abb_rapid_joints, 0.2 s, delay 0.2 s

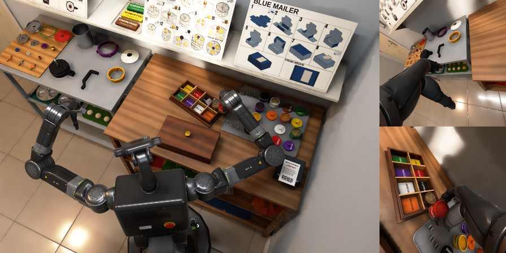R joints 98 74 -60 109 74 -83 35, 532 -382 112, 0 0 -100, 100 -6 0, 43, tips 15 17 124, 24 74 126, 6 75 125, -10 43 56, -22 41 51. L joints 97 58 -30 111 75 -116 38, 480 327 229, 0 0 -100, -100 0 0, 96, tips 15 12 123, 21 -106 124, 4 -106 125, -13 -107 122, -28 -104 102. Torso joints 129. Base. Camera -338 -150 1471, 49 -3 -87, -11 -99 -3
T_ROB_R: MoveAbsJ [98.1,74.4,-60.3,108.9,73.9,-83.0,35.2], vmax, fine, tool0;
T_ROB_R: g_MoveTo 43.2;
T_ROB_R: Set_thumb [15.1,16.6,124.3];
T_ROB_R: Set_index [23.7,74.5,125.5];
T_ROB_R: Set_middle [6.3,75.2,125.2];
T_ROB_R: Set_ring [-10.5,43.3,55.7];
T_ROB_R: Set_little [-21.9,41.5,50.8];
T_ROB_L: MoveAbsJ [97.5,57.8,-30.5,110.5,75.0,-115.5,37.5], vmax, fine, tool0;
T_ROB_L: g_MoveTo 96.0;
T_ROB_L: Set_thumb [15.0,12.0,123.1];
T_ROB_L: Set_index [21.1,-105.7,124.2];
T_ROB_L: Set_middle [4.0,-106.2,125.3];
T_ROB_L: Set_ring [-12.6,-106.9,121.5];
T_ROB_L: Set_little [-28.1,-104.4,102.2];
Set_torso [129.1];
Set_base [0.0,0.0,0.0];

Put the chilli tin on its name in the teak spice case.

T_ROB_R: MoveAbsJ [101.2,56.2,-63.2,96.3,66.8,-85.4,37.8], vmax, fine, tool0;
T_ROB_R: g_MoveTo 28.7;
T_ROB_R: Set_thumb [16.0,31.6,121.4];
T_ROB_R: Set_index [22.8,66.9,124.4];
T_ROB_R: Set_middle [6.3,67.6,123.3];
T_ROB_R: Set_ring [-10.7,43.7,55.4];
T_ROB_R: Set_little [-21.4,41.4,50.8];
T_ROB_L: MoveAbsJ [97.7,57.8,-30.4,110.6,75.1,-115.7,37.6], vmax, fine, tool0;
Set_base [0.1,0.0,0.0];
